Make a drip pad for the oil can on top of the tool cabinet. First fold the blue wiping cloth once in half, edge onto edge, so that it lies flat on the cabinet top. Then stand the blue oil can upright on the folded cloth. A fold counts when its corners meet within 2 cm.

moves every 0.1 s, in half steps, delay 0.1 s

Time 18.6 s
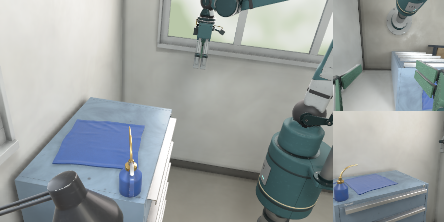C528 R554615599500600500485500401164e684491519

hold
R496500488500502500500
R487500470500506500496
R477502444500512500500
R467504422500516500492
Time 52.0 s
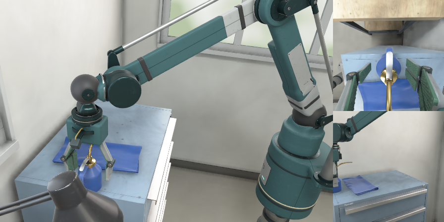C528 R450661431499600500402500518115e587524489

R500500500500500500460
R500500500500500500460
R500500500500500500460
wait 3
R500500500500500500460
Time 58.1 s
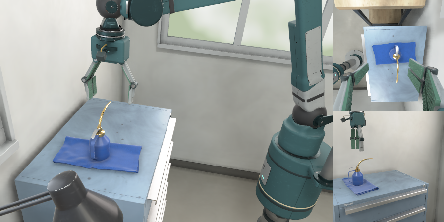C528 R463607470500600500402500518130e617502511

hold
hold
hold
hold
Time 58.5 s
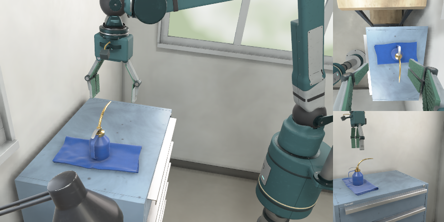C528 R464607469500600500402500518130e617502510

hold
hold
hold
hold
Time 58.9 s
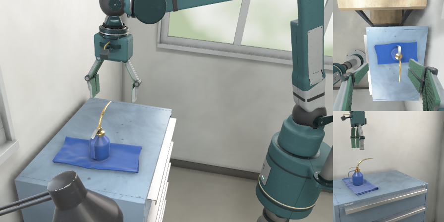C528 R464607469500600500402500518130e617502510

hold
hold
hold
hold
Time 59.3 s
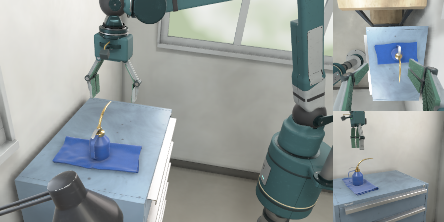C528 R464607469500600500402500518130e617502510

done
